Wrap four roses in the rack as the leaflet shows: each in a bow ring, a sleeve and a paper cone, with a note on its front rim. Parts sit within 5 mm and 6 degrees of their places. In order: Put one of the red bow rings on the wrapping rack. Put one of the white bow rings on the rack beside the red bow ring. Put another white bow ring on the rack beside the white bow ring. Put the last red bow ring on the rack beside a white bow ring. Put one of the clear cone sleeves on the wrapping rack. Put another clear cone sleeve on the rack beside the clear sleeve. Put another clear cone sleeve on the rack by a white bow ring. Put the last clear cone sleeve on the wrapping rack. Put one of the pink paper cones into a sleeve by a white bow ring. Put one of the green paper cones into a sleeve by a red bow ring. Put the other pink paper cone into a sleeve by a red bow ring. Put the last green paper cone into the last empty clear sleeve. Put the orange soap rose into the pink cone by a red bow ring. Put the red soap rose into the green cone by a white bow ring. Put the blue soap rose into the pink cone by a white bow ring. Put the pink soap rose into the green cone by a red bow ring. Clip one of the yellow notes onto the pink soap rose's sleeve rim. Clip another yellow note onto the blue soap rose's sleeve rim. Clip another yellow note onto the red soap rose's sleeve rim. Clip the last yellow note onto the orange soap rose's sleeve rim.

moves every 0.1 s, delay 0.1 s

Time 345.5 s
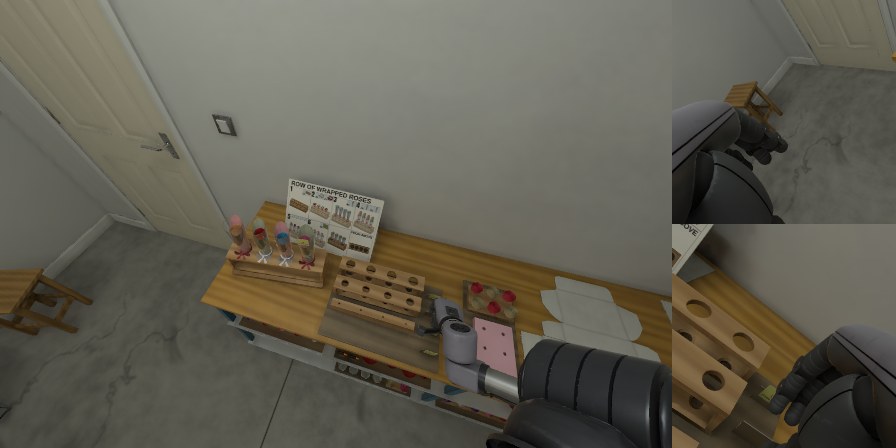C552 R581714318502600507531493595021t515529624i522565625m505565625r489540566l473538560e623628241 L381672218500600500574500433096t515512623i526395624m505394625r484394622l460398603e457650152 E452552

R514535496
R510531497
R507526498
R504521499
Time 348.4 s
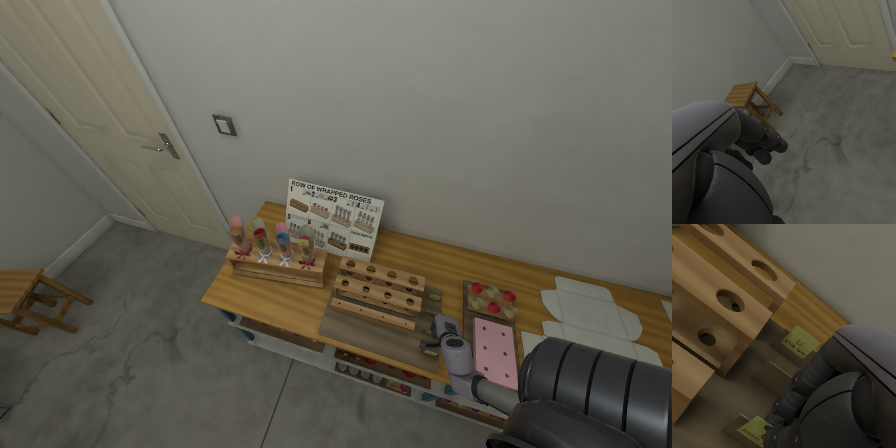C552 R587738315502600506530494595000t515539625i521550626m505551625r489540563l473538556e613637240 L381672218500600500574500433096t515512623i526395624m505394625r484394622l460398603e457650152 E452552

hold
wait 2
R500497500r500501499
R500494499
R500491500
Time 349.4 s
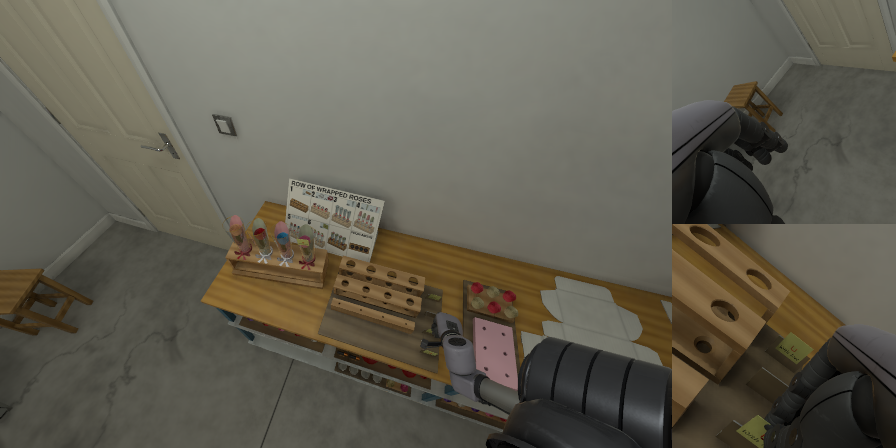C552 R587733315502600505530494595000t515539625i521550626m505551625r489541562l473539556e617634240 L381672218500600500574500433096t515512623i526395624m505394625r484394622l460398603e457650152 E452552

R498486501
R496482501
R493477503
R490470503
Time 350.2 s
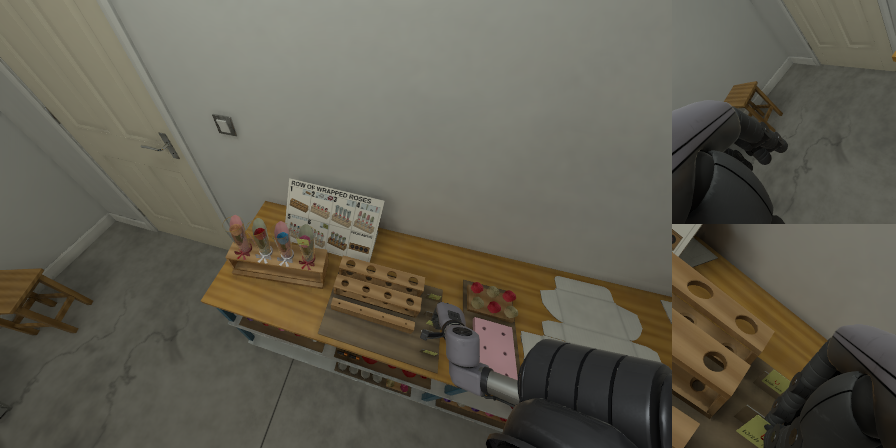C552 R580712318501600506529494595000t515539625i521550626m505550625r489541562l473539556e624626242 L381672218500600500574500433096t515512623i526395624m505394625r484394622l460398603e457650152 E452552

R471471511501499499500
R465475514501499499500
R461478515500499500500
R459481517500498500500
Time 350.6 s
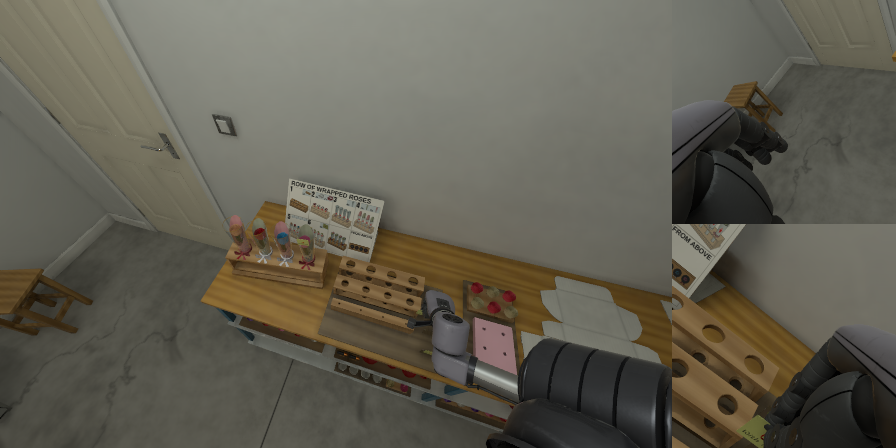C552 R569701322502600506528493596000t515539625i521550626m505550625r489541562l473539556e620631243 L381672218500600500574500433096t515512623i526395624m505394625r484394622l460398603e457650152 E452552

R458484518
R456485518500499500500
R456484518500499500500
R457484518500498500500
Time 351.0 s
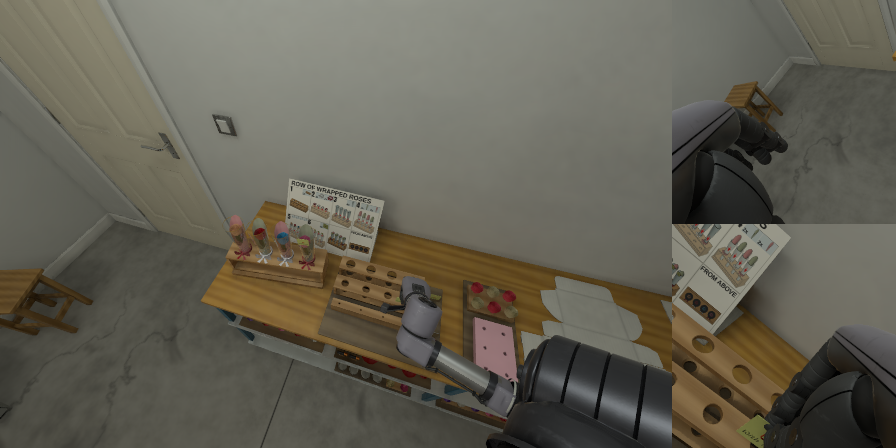C552 R551694329502600506526493596000t515539625i521550626m505550625r489541562l473539556e602645245 L381672218500600500574500433096t515512623i526395624m505394625r484394622l460398603e457650152 E452552

R457485518
R456485518500499500500
R457484517500499500500
R457484517500498500500
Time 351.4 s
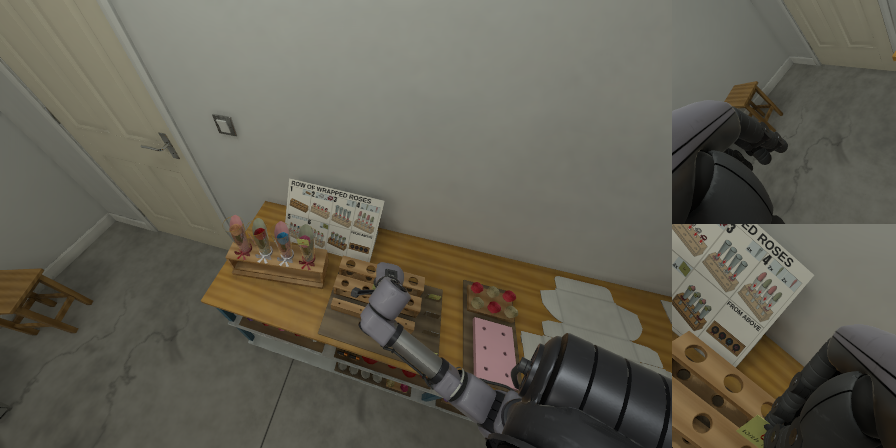C552 R532687337502600506524494597000t515539625i521550626m505550625r489541562l473539556e579655250 L381672218500600500574500433096t515512623i526395624m505394625r484394622l460398603e457650152 E452552

R457484517
R456485517500499500500
R455485518500498500500
R457485518
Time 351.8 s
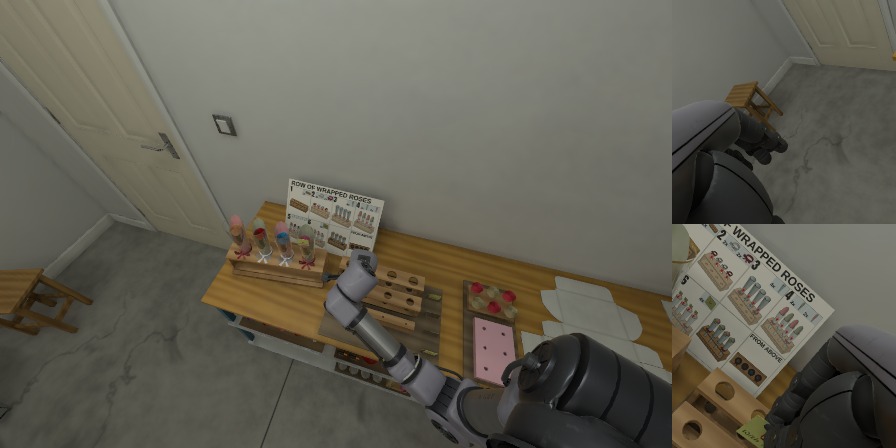C552 R513680345502600506522494597000t515539625i521550626m505550625r489541562l473539556e556657257 L381672218500600500574500433096t515512623i526395624m505394625r484394622l460398603e457650152 E452552

R457484518501499500500
R456484518501499500500
R456484518500498500500
R456485518
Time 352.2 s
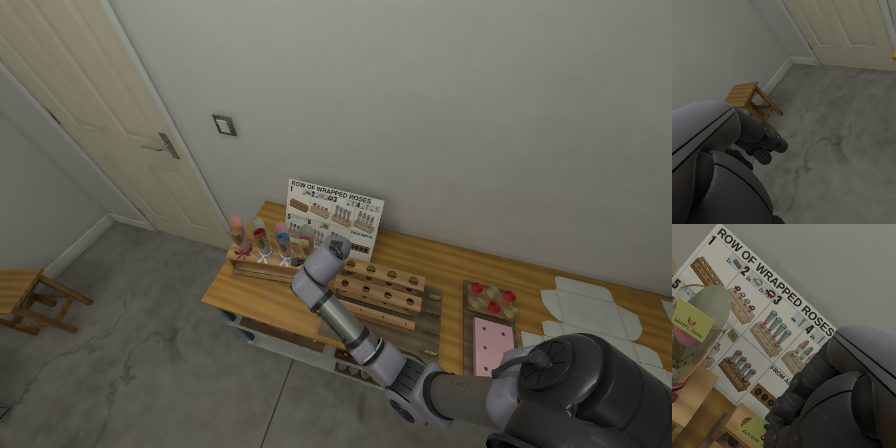C552 R495674353502600506520493598000t515539625i521550626m505550625r489541562l473539556e537653265 L381672218500600500574500433096t515512623i526395624m505394625r484394622l460398603e457650152 E452552

R458485518501499500500
R459488517501498501500
R462493517
R466497518
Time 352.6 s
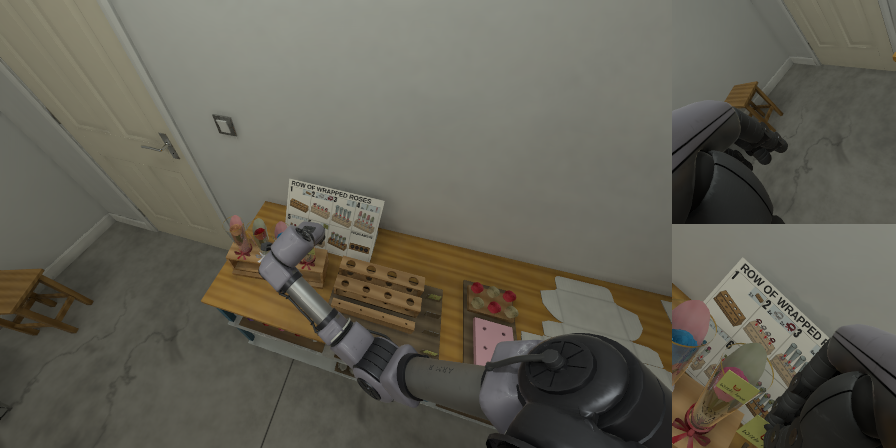C552 R476668360502600507517493598000t515539625i521550626m505550625r489541562l473539556e521645273 L381672218500600500574500433096t515512623i526395624m505394625r484394622l460398603e457651152 E452552

R470499517500499500500
R473502515
R476504513
R478505513
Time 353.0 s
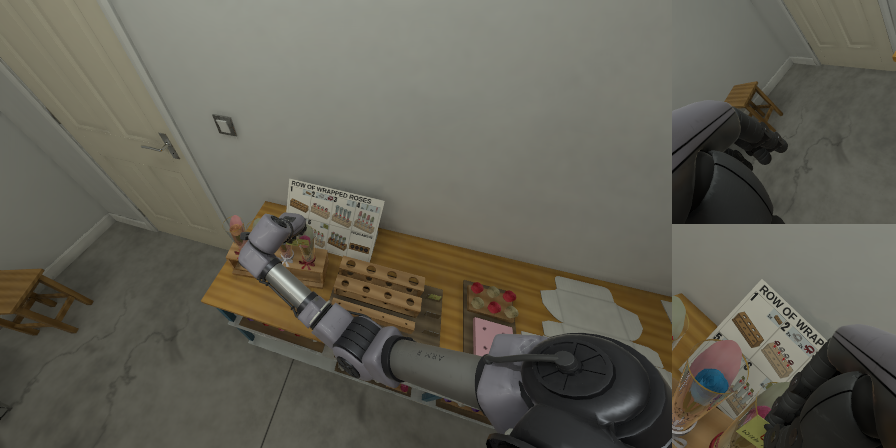C552 R461667368503600506516493598000t515539625i521550626m505550625r489541562l473539556e510635283 L381672218500600500574500433096t515512623i526395624m505394625r484394622l460398603e457650152 E452552

R480505512501499501500
R482506512
R483506511
R486504509
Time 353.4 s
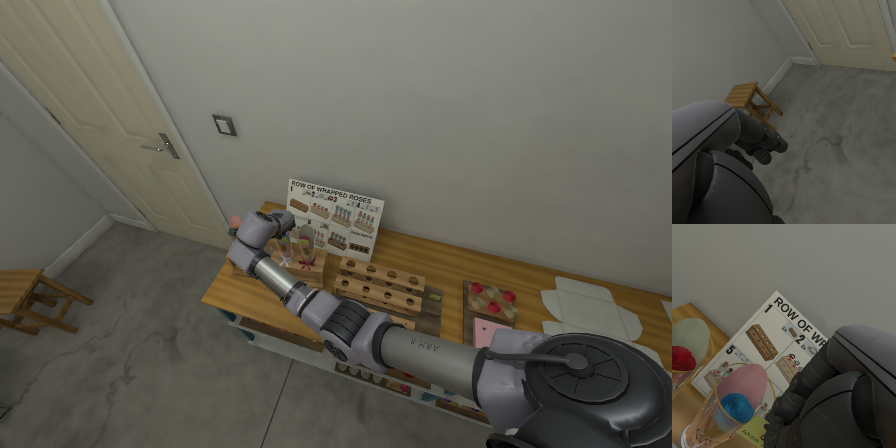C552 R454670373502600507515493599000t515539625i521550626m505550625r489541562l473539556e506629287 L381672218500600500574500433096t515512623i526395624m505394625r484394622l460398603e457650152 E452552

R490502507
R495501504
hold
hold
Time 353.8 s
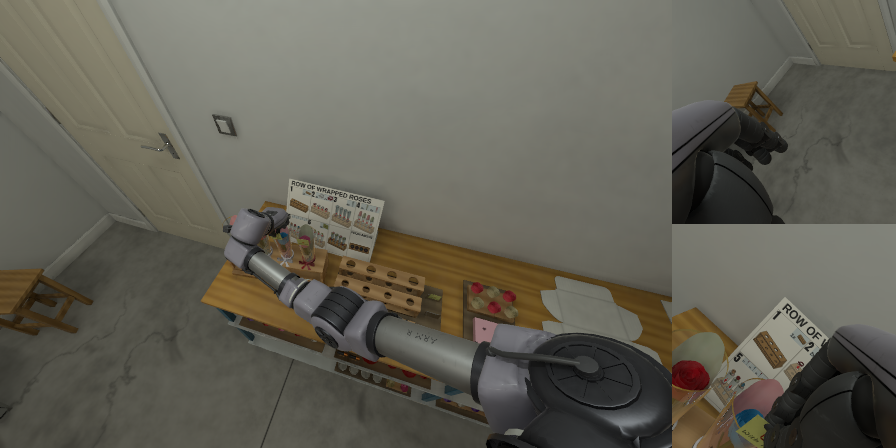C552 R449671376502600507515493599000t515539625i521550626m505550625r489541562l473539556e502623291 L381672218500600500574500433096t515512623i526395624m505394625r484394622l460398603e457650152 E452552

hold
R500501499500499500500
hold
R500501499501499500500
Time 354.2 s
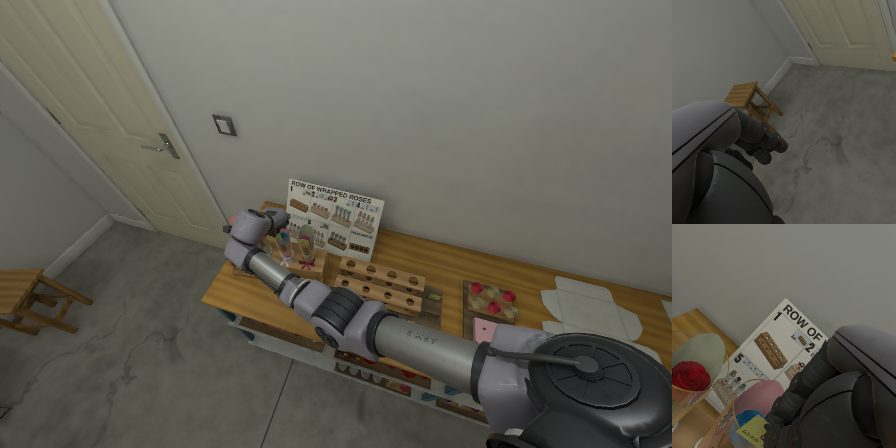C552 R449671376502600507515493599000t515539625i521550626m505550625r489541562l473539556e503624290 L381672218500600500574500433096t515512623i526395624m505394625r484394622l460398603e457650152 E452552

R500501500
R500502500501499500500
R499501500
R500501499501500500500
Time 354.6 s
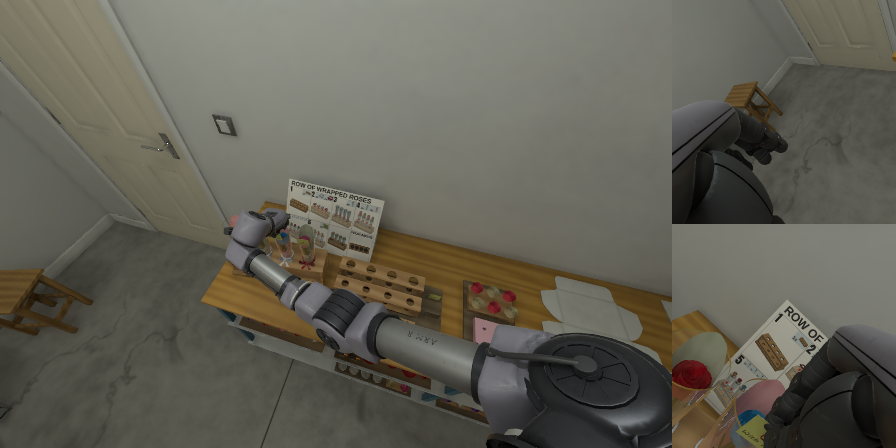C552 R449672376502600508513491599000t515539625i521550626m505550625r489541562l473539556e503625290 L381672218500600500574500433096t515512623i526395624m505394625r484394622l460398603e457650152 E452552

R500501499502500500500
R500502500
R500502500501499500500
R500502501
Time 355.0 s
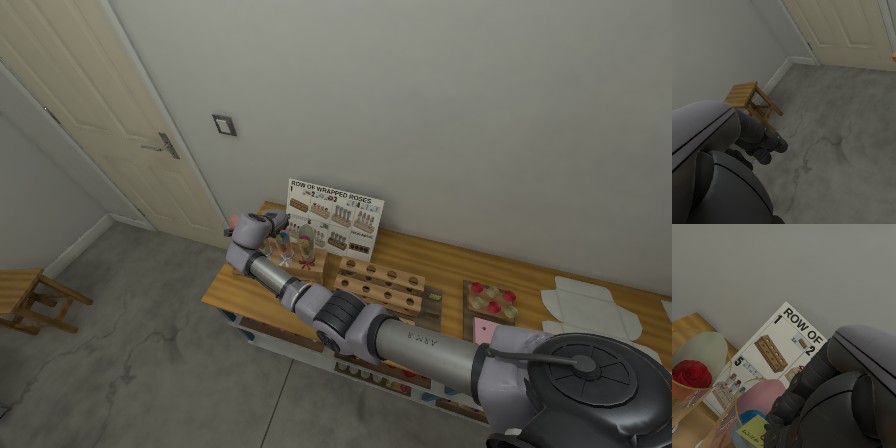C552 R449672376502599510513490599000t515539625i521550626m505550625r489541562l473539556e503625289 L381672218500600500574500433096t515512623i526395624m505394625r484394622l460398603e457650152 E452552

R500503501
R500503502
R500503502
R500503501
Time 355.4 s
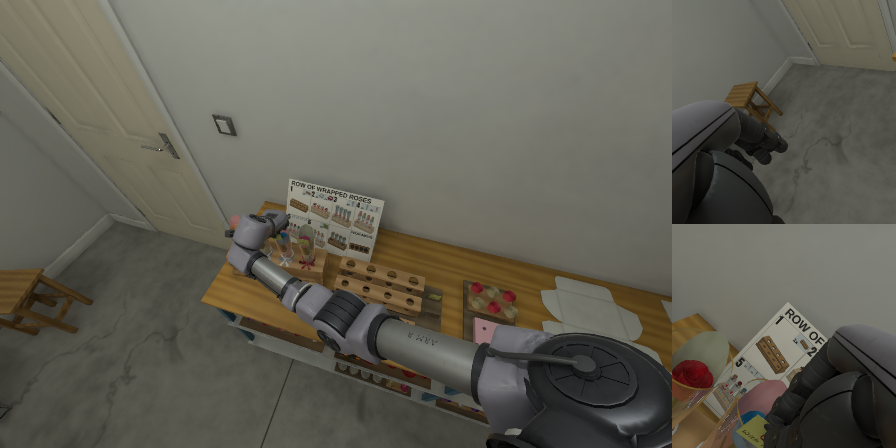C552 R449673377502599511512489599000t515539625i521550626m505550625r489541562l473539556e504625290 L381672218500600500574500433096t515512623i526395624m505394625r484394622l460398603e457650152 E452552

R500504500
R500504500
R501504500
R500503501
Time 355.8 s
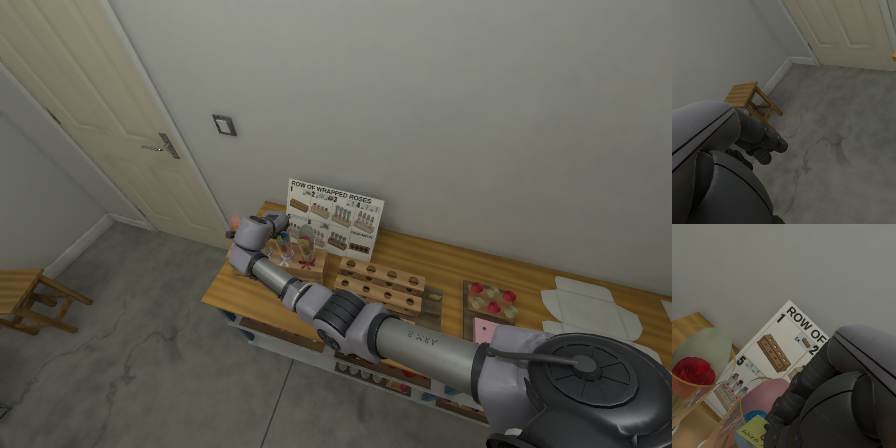C552 R449675377502599511513489599000t515539625i521550626m505550625r489541562l473539556e504625290 L381672218500600500574500433096t515512623i526395624m505394625r484394622l460398603e457650152 E452552

R500504501
R500504501
R500504500
R500502500
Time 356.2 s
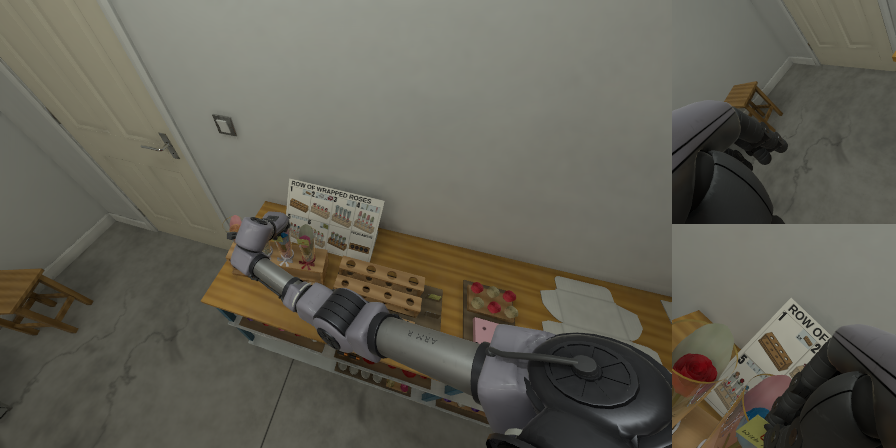C552 R449677377502599511512489599000t515539625i521550626m505550625r489541562l473539556e504625290 L381672218500600500574500433096t515512623i526395624m505394625r484394622l460398603e457650152 E452552

hold
hold
hold
R500501501
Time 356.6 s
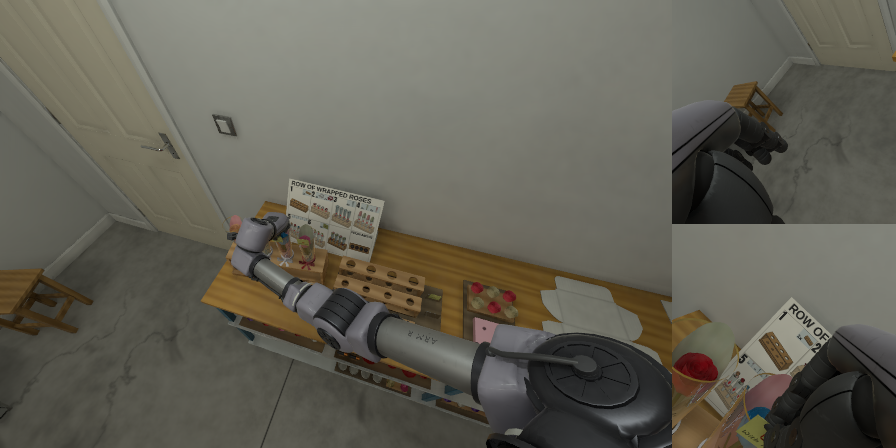C552 R449677377502599511512489599000t515539625i521550626m505550625r489541562l473539556e504625290 L381672218500600500574500433096t515512623i526395624m505394625r484394622l460398603e457650152 E452552

hold
R500501501
R500501500
R500501500
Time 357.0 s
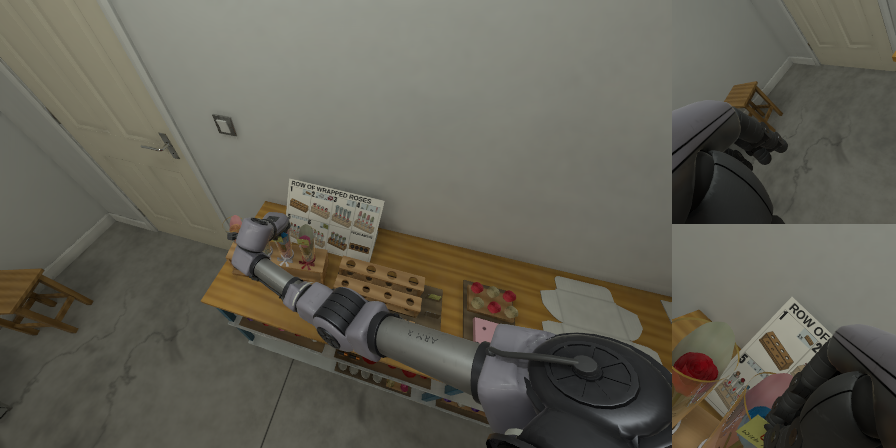C552 R449677377502599511512489599000t515539625i521550626m505550625r489541562l473539556e503625291 L381672218500600500574500433096t515512623i526395624m505394625r484394622l460398603e457650152 E452552

R500501500
hold
hold
hold
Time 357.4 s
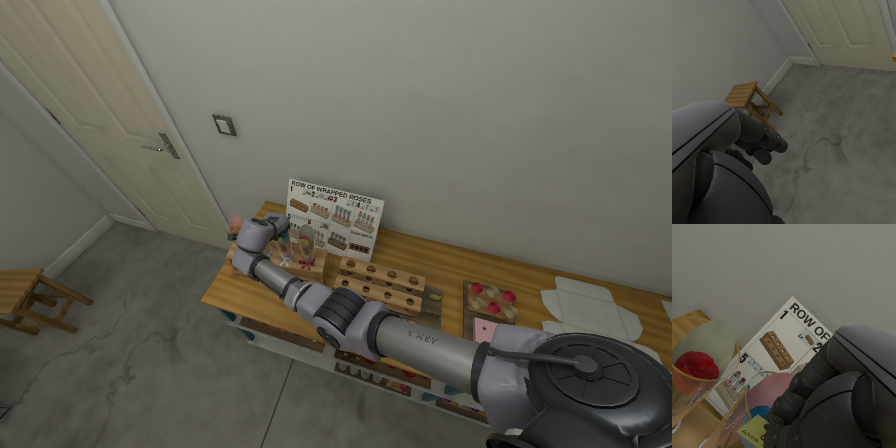C552 R449678377502599511512489599000t515539625i521550626m505550625r489541562l473539556e503625291 L381672218500600500574500433096t515512623i526395624m505394625r484394622l460398603e457650152 E452552

hold
R500500501
hold
hold
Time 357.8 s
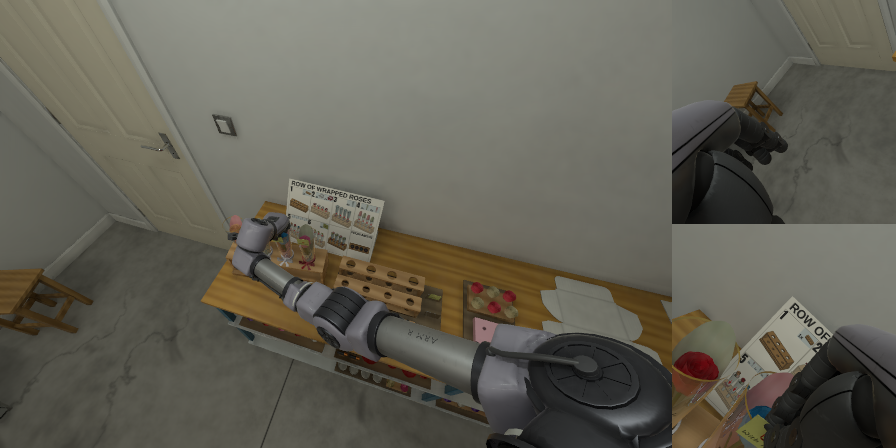C552 R449678377502599511512489599000t515539625i521550626m505550625r489541562l473539556e503624291 L381672218500600500574500433096t515512623i526395624m505394625r484394622l460398603e457650152 E452552

R501501500
hold
hold
hold
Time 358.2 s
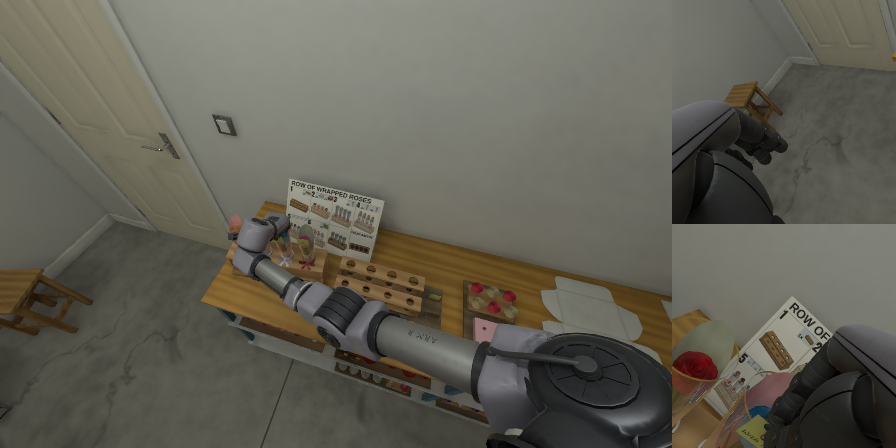C552 R449678378502599511512489599000t515539625i521550626m505550625r489541562l473539556e504625291 L381672218500600500574500433096t515512623i526395624m505394625r484394622l460398603e457650152 E452552

hold
hold
Rt500503499i500498499m500499499
Rt500501500i500499500m500499500
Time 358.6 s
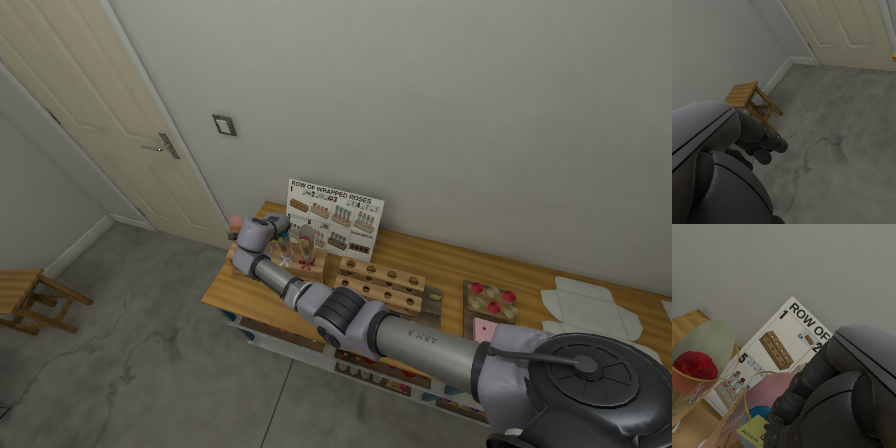C552 R449678378502599511512489599000t515539625i521550625m505550625r489541562l473539556e504625291 L381672218500600500574500433096t515512623i526395624m505394625r484394622l460398603e457650152 E452552

Rt500499500i500501500m500501500
Ri500501500m500501500
Rt500499500i500501500m500502500
Rt500499500i500502500
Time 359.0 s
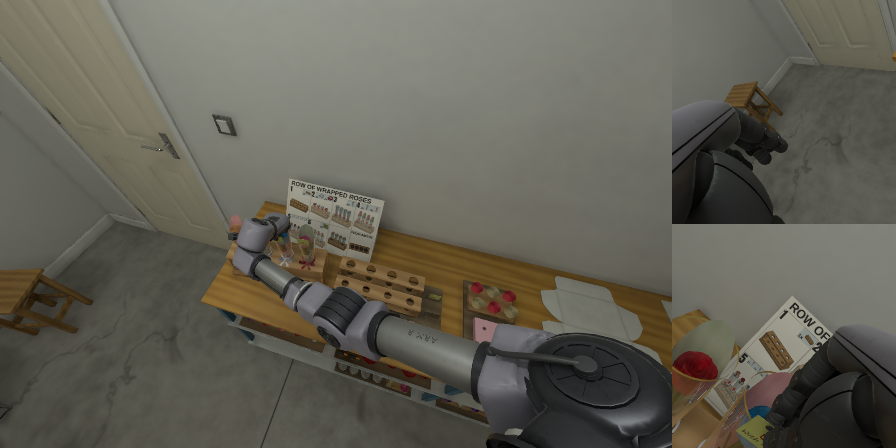C552 R449678377502599511512489599000t515538625i521551626m505552626r489541562l473539556e504625291 L381672218500600500574500433096t515512623i526395624m505394625r484394622l460398603e457650152 E452552

Rt500495500i500505500m500505500
Rt500493500i501511501m500508500r500499502l500499502
Rt500491499i501512500m500511499r500499503
Rm500508500r500499503l500499502
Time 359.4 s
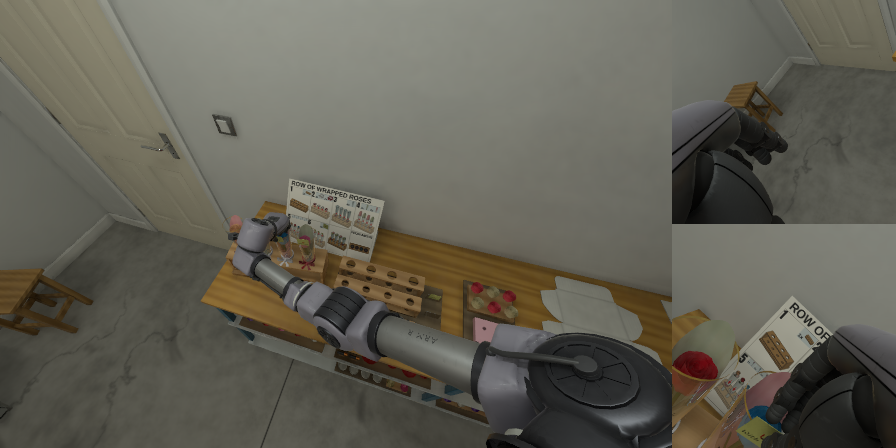C552 R449678377502599511512489599012t514532625i522559626m505559625r489540563l473538557e504625291 L381672218500600500574500433096t515512623i526395624m505394625r484394622l460398603e457650152 E452552

Rt500498499r500500502l500500502
hold
Rr500500501
hold
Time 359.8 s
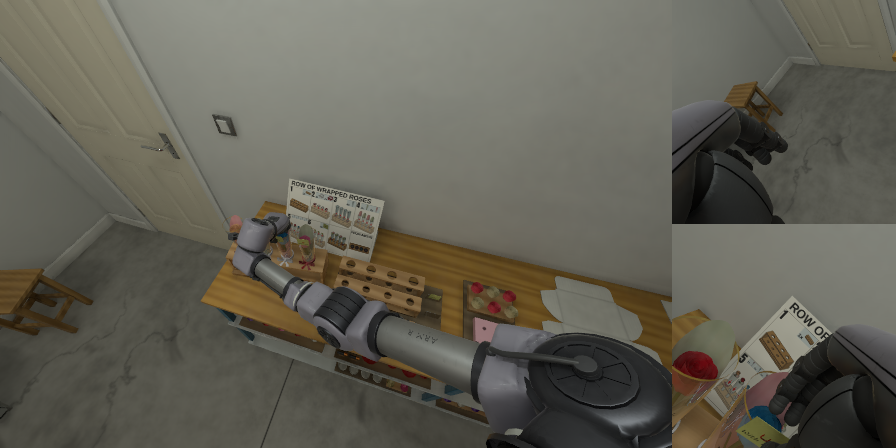C552 R449678377502599511512489599021t515529624i522565625m505565625r489540565l473538559e504625291 L381672218500600500574500433096t515512623i526395624m505394625r484394622l460398603e457650152 E452552

hold
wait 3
R500495500
R500490500
R499487499
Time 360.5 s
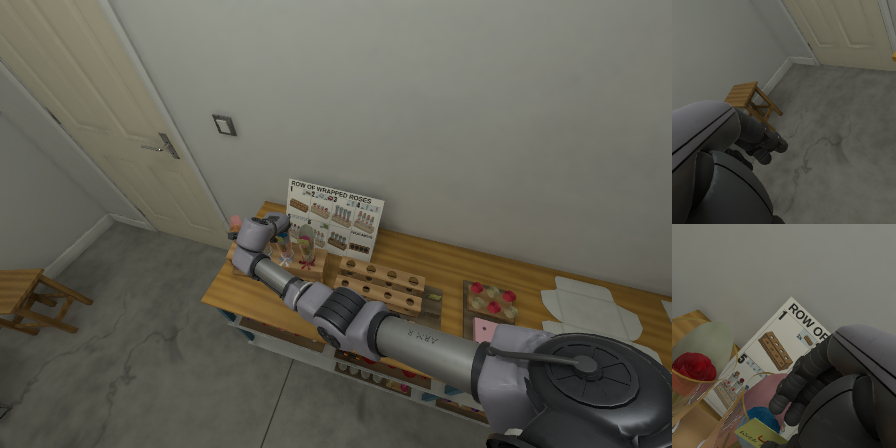C552 R449676378502599511512489599021t515529624i522565625m505565625r489540566l473538560e504625291 L381672218500600500574500433096t515512623i526395624m505394625r484394622l460398603e457650152 E452552

R500486498
R503485496
R507486494
R515490487
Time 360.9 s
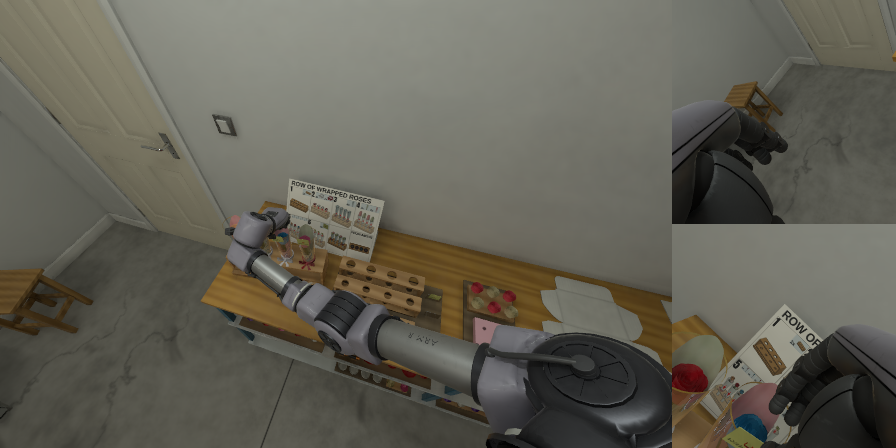C552 R450670376501599511512489599021t515529624i522565625m505565625r489540566l473538560e504626289 L381672218500600500574500433096t515512623i526395624m505394625r484394622l460398603e457650152 E452552

R522494482500501499500
R529497478499502499500
R533498477499502500500
R538501477
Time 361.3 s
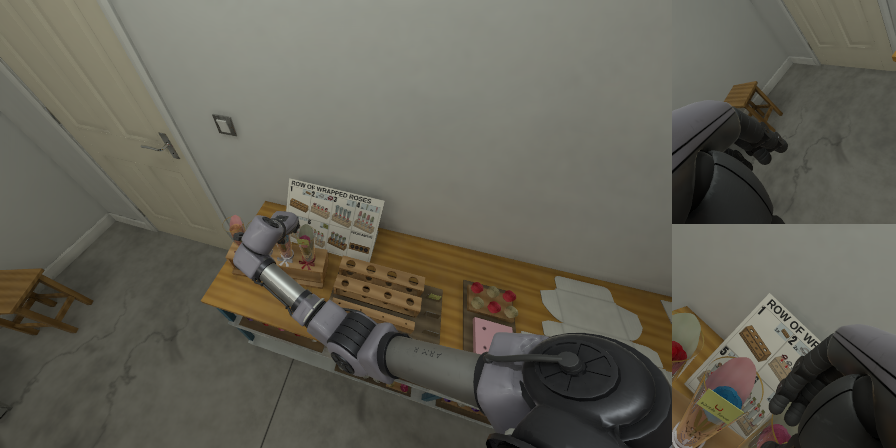C552 R462667367502599510514489598021t515529624i522565625m505565625r489540566l473538560e513638279 L381672218500600500574500433096t515512623i526395624m505394625r484394622l460398603e457650152 E452552

R541506479499502500500
R544510483
R546514485499502499500
R547516485
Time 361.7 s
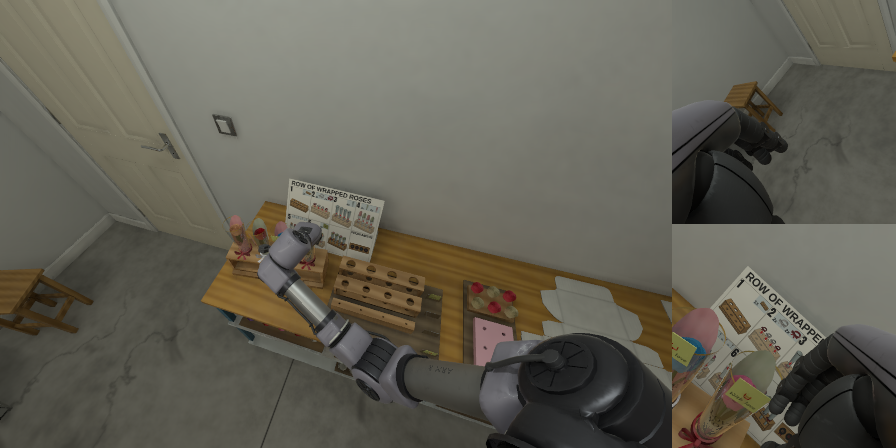C552 R478670360501600510516490598021t515529624i522565625m505565625r489540566l473538560e522646272 L381672218500600500574500433096t515512623i526395624m505394625r484394622l460398603e457650152 E452552

R547516486500502500500
R548515486500502500500
R546515486499502500500
R546516486
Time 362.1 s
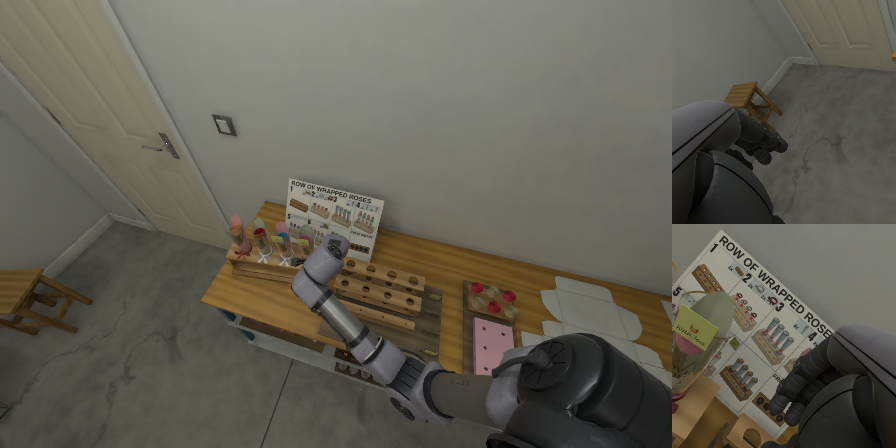C552 R498677354502600509519490598021t515529624i522565625m505565625r489540566l473538560e540654265 L381672218500600500574500433096t515512623i526395624m505394625r484394622l460398603e457650152 E452552

R546515486499502500500
R547515486
R546515486
R545515486500502500500
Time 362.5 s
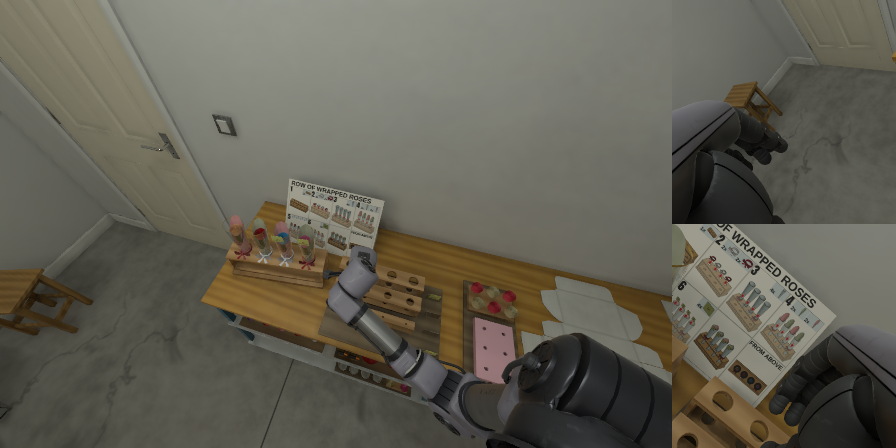C552 R518683347501600508521491597021t515529624i522565625m505565625r489540566l473538560e561657259 L381672218500600500574500433096t515512623i526395624m505394625r484394622l460398603e457650152 E452552

R547515485
R546514486499502500500
R547515486
R546515486
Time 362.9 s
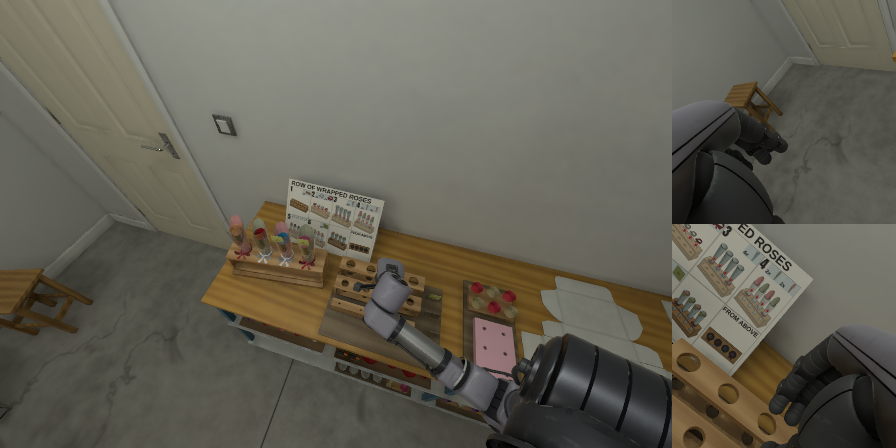C552 R538690341501600508523492597021t515529624i522565625m505565625r489540566l473538560e585653254 L381672218500600500574500433096t515512623i526395624m505394625r484394622l460398603e457650152 E452552

R546515486500502500500
R547516485
R547516486499502500500
R548516487
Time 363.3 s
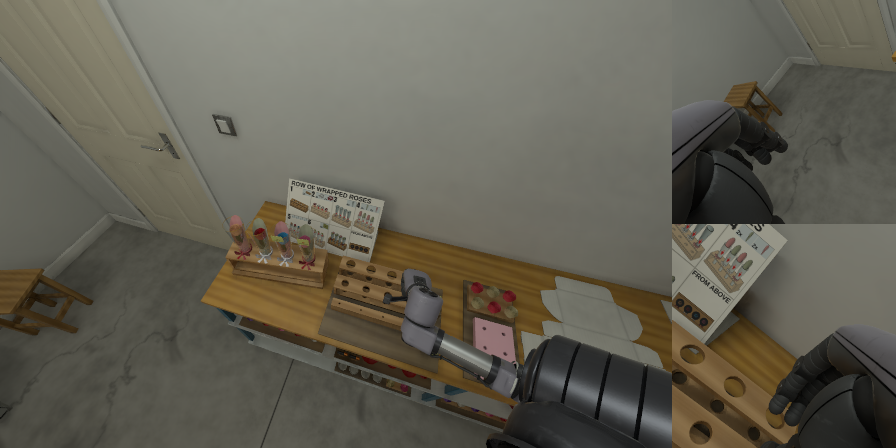C552 R558696335501600508525492596021t515529624i522565625m505565625r489540566l473538560e609641253 L381672218500600500574500433096t515512623i526395624m505394625r484394622l460398603e457650152 E452552

R546517491499502500500
R542520497
R538523503500501500500
R534526510500501500500
